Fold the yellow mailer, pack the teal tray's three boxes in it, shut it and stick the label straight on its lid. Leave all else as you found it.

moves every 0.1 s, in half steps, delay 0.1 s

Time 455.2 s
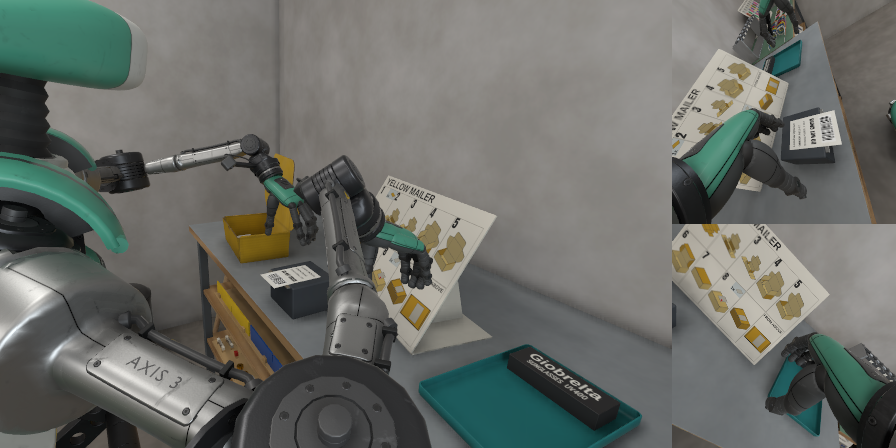C517 R523573385511599508581487558069t515505625i521589626m504589626r488589621l473590609e498551285 L472578460502600499418502557096t515510624i521397625m504396626r487396622l472399604e372548481

R566510460498506501500
R576514460500506500500l500501500
R581518462501506502500
R585518470499506502500
R588520479499508502500
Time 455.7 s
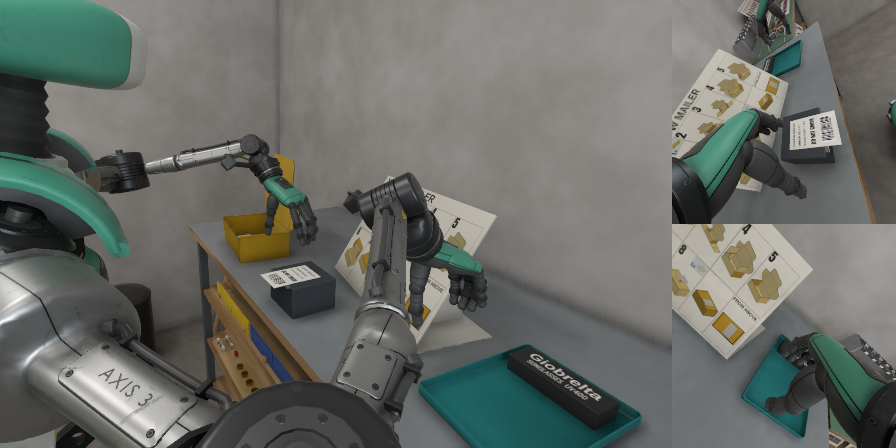C517 R542577375509599506584489554070t515504625i521589626m504589626r488589621l472592608e495550278 L472578460502600499418502557096t515510624i521397625m504396626r487396622l472399604e372548481

R590522487498508501500
R592522495498506501500e516504531
R593520499500506500500
R592520505500506500500
R590524512500506500500
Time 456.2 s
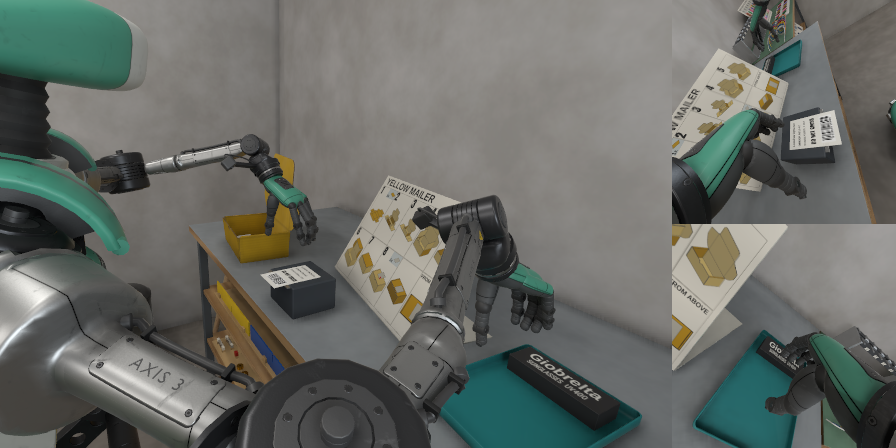C517 R563582373507600504587491549070t515504625i521589626m504589626r488589621l472591608e498552285 L472578460502600499418502557096t515510624i521397625m504396626r487396622l472399604e372548481

R587526519500506500500
R584532520498504501500
R571538521499504498500
R559540522499504498500
R544540519
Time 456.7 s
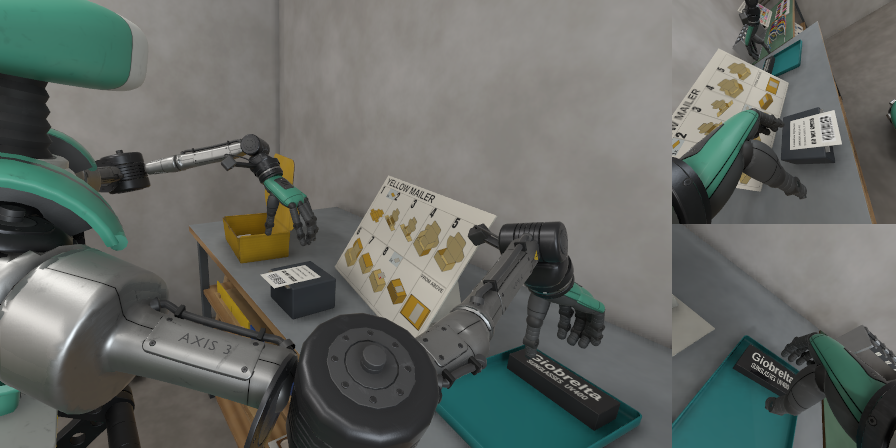C517 R587591377506600503589493545070t515504625i521589626m504589626r488589621l472591608e503555303 L472578460502600499418502557096t515510624i521397625m504396626r487396622l472399604e372548481

R531536517
R520530511
R513520509
R505510505
R503502503
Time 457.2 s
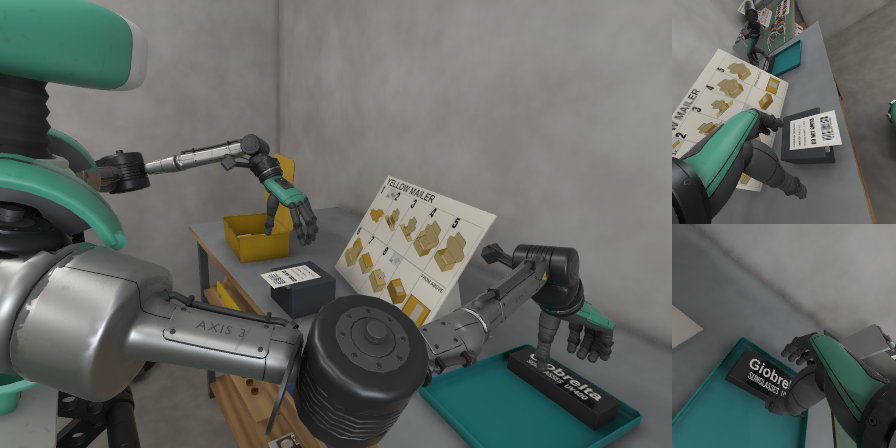C517 R593599380506600503589493545070t515504625i521589626m504589626r488589621l472591608e504556313 L472578460502600499418502557096t515510624i521397625m504396626r487396622l472399604e372548481

hold
hold
R499504498
R500512494
R502520493499500502500
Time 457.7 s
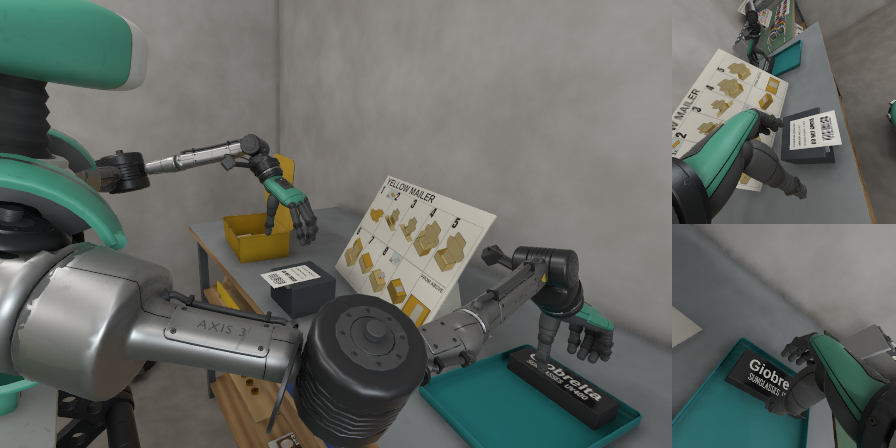C517 R594600380506600503589493545070t515504625i521589626m504589626r488589621l472591608e504557314 L472578460502600499418502557096t515510624i521397625m504396626r487396622l472399604e372548481

R502524493
R501526496
R499526498
R500522500
R500516500
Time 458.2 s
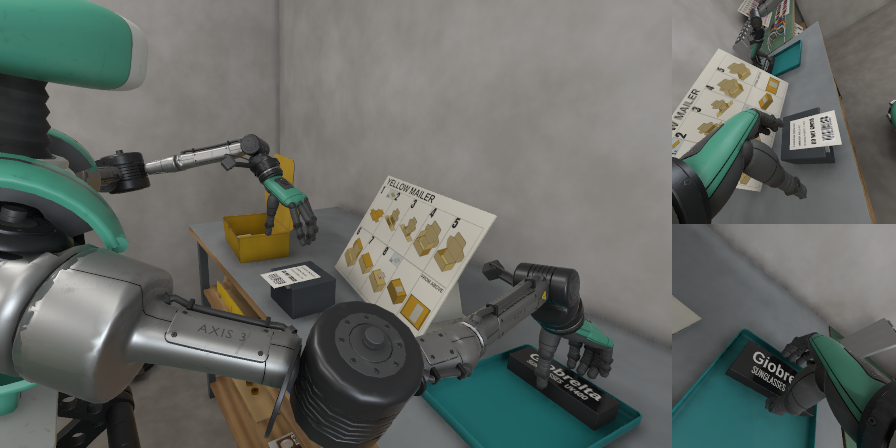C517 R594607379505600503589494545070t515504625i521589626m504589626r488589621l472591608e503559315 L472578460502600499418502557096t515510624i521397625m504396626r487396622l472399604e372548481

hold
R500502500
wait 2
Rt500502500i500498500m500497500r500497500l500496501
Rt500504500i500496500m500495500r500494500l500494501
Rt500504500i500496500l500494500
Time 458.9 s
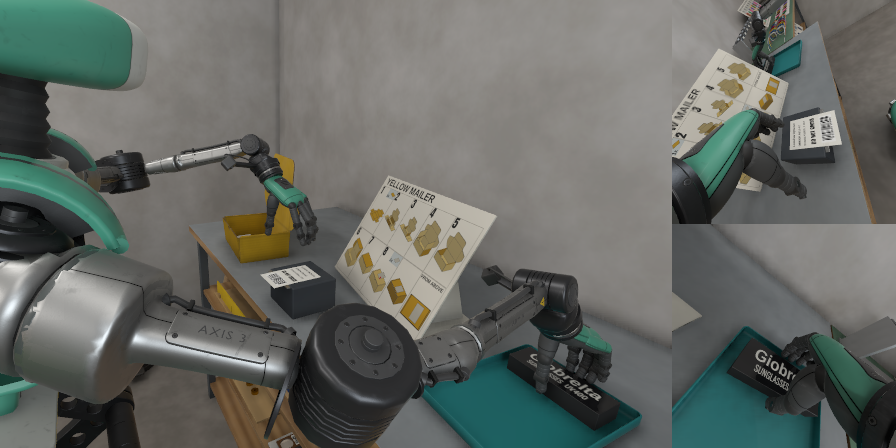C517 R594608379505600503589494545068t515505625i521588626m504587626r488588621l473589609e503560315 L472578460502600499418502557096t515510624i521397625m504396626r487396622l472399604e372548481

Rt500504500i500496500m500495500r500495500l500496500
Rt500504500i500495500m500495500r500495500l500496500
Rt499504500m500495500r500495500l500495500
Rt499504500i500495500m500495500r500495500
Rt500499500i500495500m500494500r500495500l500496500
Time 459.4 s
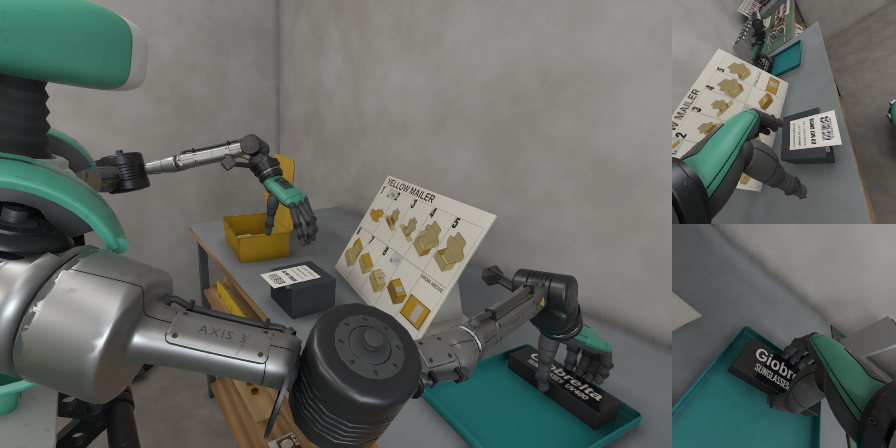C517 R594608379505600503589494545055t515511625i521581626m504580626r488580621l473580609e503560315 L472578460502600499418502557096t515510624i521397625m504396626r487396622l472399604e372548481

Ri500495500m500500499r500501500l500495500
Ri500495500
Rt500502500i500499500m500499500r500500501l500496500
Rt500510500i500496500m500496500r500499500
Rt501518498i500493498m500493499r500498500
